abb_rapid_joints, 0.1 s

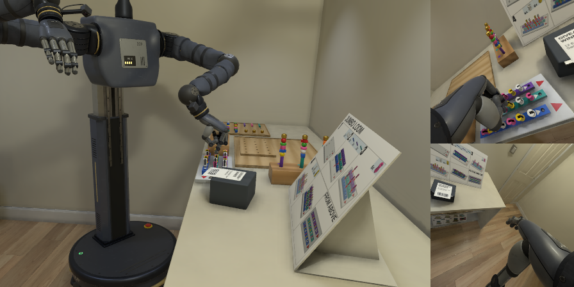R joints 67 97 -48 130 78 -77 46, 414 -400 352, 0 0 -100, 98 -18 0, 96, tips 15 -30 113, 21 123 113, 4 124 114, -13 124 110, -29 118 91. L joints 77 13 -105 88 48 -95 129, 547 60 81, 0 0 -100, -68 -73 0, 0, tips 21 -44 81, 17 -47 124, 6 -44 75, -10 -40 66, -22 -38 60. Torso joints 750. Base. Camera 1311 -761 410, -66 70 -26, 72 69 4
T_ROB_R: MoveAbsJ [67.1,96.9,-47.9,129.6,78.3,-76.7,45.7], vmax, fine, tool0;
T_ROB_R: g_MoveTo 96.0;
T_ROB_R: Set_thumb [14.9,-29.9,112.7];
T_ROB_R: Set_index [21.3,122.9,113.3];
T_ROB_R: Set_middle [4.2,124.0,114.4];
T_ROB_R: Set_ring [-12.6,124.1,110.0];
T_ROB_R: Set_little [-28.9,118.4,91.1];
T_ROB_L: MoveAbsJ [77.3,12.7,-104.7,87.8,48.2,-95.2,129.1], vmax, fine, tool0;
T_ROB_L: g_MoveTo 0.0;
T_ROB_L: Set_thumb [21.4,-44.4,80.7];
T_ROB_L: Set_index [17.3,-47.1,124.3];
T_ROB_L: Set_middle [6.3,-43.6,74.6];
T_ROB_L: Set_ring [-10.0,-40.0,65.8];
T_ROB_L: Set_little [-22.2,-38.4,59.7];
Set_torso [749.7];
Set_base [0.0,0.0,0.0];

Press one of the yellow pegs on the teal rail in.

T_ROB_R: MoveAbsJ [67.1,96.9,-47.9,129.7,78.3,-76.7,45.6], vmax, fine, tool0;
T_ROB_R: Set_thumb [14.8,-30.2,112.5];
T_ROB_R: Set_index [21.3,123.4,112.8];
T_ROB_R: Set_middle [4.3,123.5,114.2];
T_ROB_R: Set_ring [-12.5,123.9,110.5];
T_ROB_R: Set_little [-29.2,119.6,89.8];
T_ROB_L: MoveAbsJ [76.9,12.7,-104.8,87.3,47.9,-94.7,129.0], vmax, fine, tool0;
T_ROB_L: Set_thumb [21.4,-44.5,80.8];
T_ROB_L: Set_index [16.8,-47.9,125.2];
T_ROB_L: Set_middle [6.5,-43.6,75.2];
T_ROB_L: Set_ring [-10.0,-40.0,65.7];
T_ROB_L: Set_little [-22.1,-38.4,59.6];
